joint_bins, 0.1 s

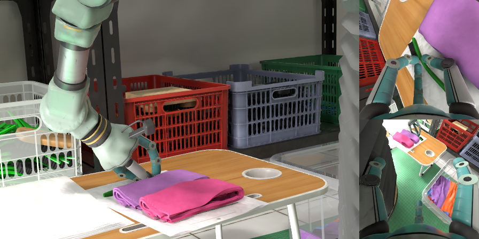R joints 10 42 -42 115 95 -48 66, 356 -53 455, 18 87 -46, 91 -32 -25, 142, tips 0 -82 147, 71 41 147, -71 41 147. L joints 40 52 -119 32 22 61 91, 434 506 279, 58 -46 -67, -79 -53 -31, 11, tips 0 15 146, 8 -4 144, -12 -10 147. Torso joints 30. Camera -608 178 594, 95 24 -19, 24 -97 -5

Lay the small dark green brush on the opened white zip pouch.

128 128 128 128 128 128 128 255 128 128 128 128 128 128 128 128 128 129 129 128 130 128 127 128 32 128 130 128 129 127 128 127 127 128 128
